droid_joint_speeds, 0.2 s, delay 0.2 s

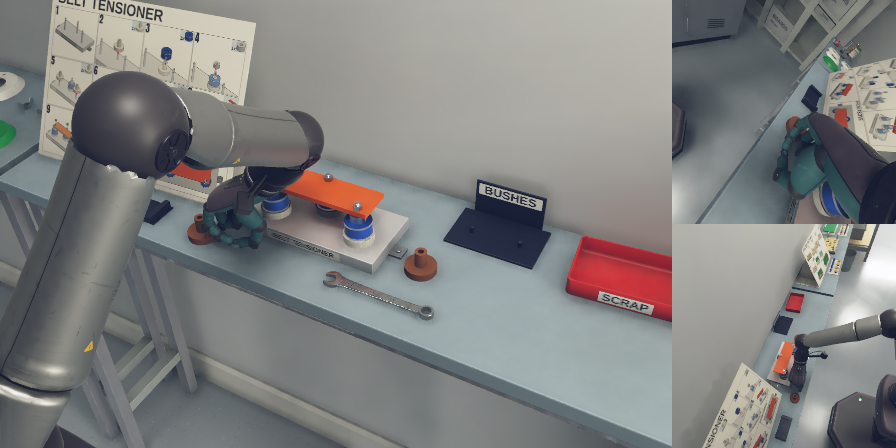R joints 16 38 20 88 27 63 -112, 529 91 892, 0 0 -100, -14 99 0, 2, tips 18 34 106, 19 58 108, 7 44 63, -10 42 57, -22 41 51. Torso joints 606. Base. Camera -100 -523 1641, 64 43 -64, 52 -85 -6

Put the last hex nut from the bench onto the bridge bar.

[0.01, -0.19, 0.01, -0.08, 0.00, 0.23, 0.14, 1.00, 0.000, 0.000, 0.000, 0.000, 0.000, 0.000, 0.000, 0.004, -0.005, -0.005, 0.004, -0.002, 0.000, 0.000, 0.000, 0.000, 0.000, 0.000, 0.00]
